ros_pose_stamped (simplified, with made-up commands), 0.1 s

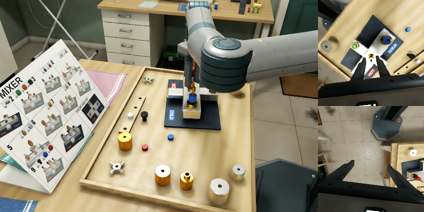R 476 -215 264, 0 0 -100, 0 100 0, 128. L 552 229 111, 0 0 -100, 41 91 0, 37. Base. Camera 300 1063 687, 33 -71 -63, -91 -42 0
right_pose: {position: {x: 0.4760, y: -0.2149, z: 0.2640}, orientation: {x: 0.000, y: -1.000, z: 0.000, w: 0.001}}
right_gripper: {position: 0.1280}
left_pose: {position: {x: 0.5524, y: 0.2290, z: 0.1112}, orientation: {x: -0.207, y: -0.978, z: 0.000, w: 0.001}}
left_gripper: {position: 0.0375}
base: {forward: 0.0000, left: 0.0000, turn_left: 0.000}

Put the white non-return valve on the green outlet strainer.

left_pose: {position: {x: 0.5554, y: 0.2317, z: 0.1512}, orientation: {x: -0.207, y: -0.978, z: 0.000, w: 0.001}}
